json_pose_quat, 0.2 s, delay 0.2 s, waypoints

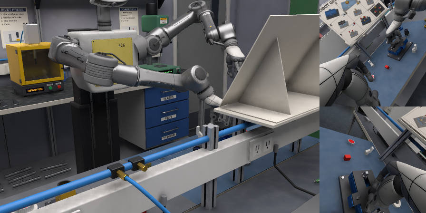R 674 143 69, 0 -2 -100, 73 68 -2, 4, tips 18 38 122, 18 67 123, 7 49 68, -11 47 60. L 501 419 213, 0 0 -100, -94 34 0, 12, tips 16 -31 122, 18 -71 123, 7 -47 80, -11 -43 71. Camera 1452 -762 501, -76 59 -27, 62 79 -2
{"right": {"position": [0.674, 0.143, 0.069], "rotation": [0.003, 0.399, 0.917, -0.009], "gripper": 0.004, "thumb": [0.018, 0.038, 0.122], "index": [0.018, 0.067, 0.123], "middle": [0.007, 0.049, 0.068], "ring": [-0.011, 0.047, 0.060]}, "left": {"position": [0.501, 0.419, 0.213], "rotation": [0.001, -0.573, 0.820, -0.001], "gripper": 0.012, "thumb": [0.016, -0.031, 0.122], "index": [0.018, -0.071, 0.123], "middle": [0.007, -0.047, 0.080], "ring": [-0.011, -0.043, 0.071]}}

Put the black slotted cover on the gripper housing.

{"right": {"position": [0.674, 0.142, 0.066], "rotation": [0.000, 0.395, 0.919, -0.005], "gripper": 0.000, "thumb": [0.020, 0.061, 0.112], "index": [0.023, 0.045, 0.111]}, "left": {"position": [0.501, 0.418, 0.214], "rotation": [0.002, -0.571, 0.821, 0.000], "gripper": 0.013, "thumb": [0.017, -0.031, 0.121], "middle": [0.006, -0.047, 0.080], "ring": [-0.011, -0.043, 0.070]}}
